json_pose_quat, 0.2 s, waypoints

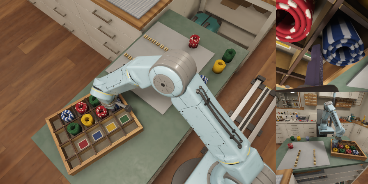R 615 70 67, 0 -1 -100, 48 -88 1, 61. Base. Camera 259 210 910, 34 -29 -89, -75 -66 -7
{"arm": {"position": [0.615, 0.070, 0.067], "rotation": [0.004, 0.969, 0.248, -0.002], "gripper": 0.061}, "base": [0.000, 0.000, 0.000]}

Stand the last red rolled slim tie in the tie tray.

{"arm": {"position": [0.614, 0.071, 0.072]}}
